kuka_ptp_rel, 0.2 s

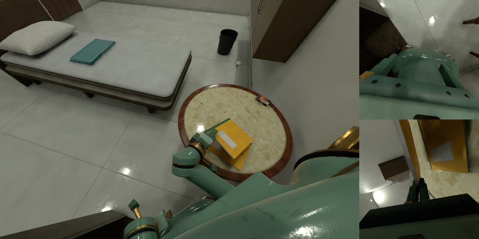R joints 6 1 -33 120 -36 -131 43, 408 -273 593, 30 -89 -34, -4 34 -94, 5. L joints 3 21 -53 129 35 -120 96, 240 91 451, -1 0 -100, 0 -100 0, 110. Torso joints 57. Camera 280 -39 1065, 46 -25 -85, -48 -88 0

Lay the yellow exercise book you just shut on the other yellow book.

R: PTP_REL {A1 -1.41, A2 1.22, A3 0.28, A4 2.17, A5 2.34, A6 -1.40, A7 1.23}
R: GRIP(0.5)
L: PTP_REL {A1 0.01, A2 0.00, A3 -0.02, A4 -0.05, A5 -0.02, A6 0.04, A7 -0.01}
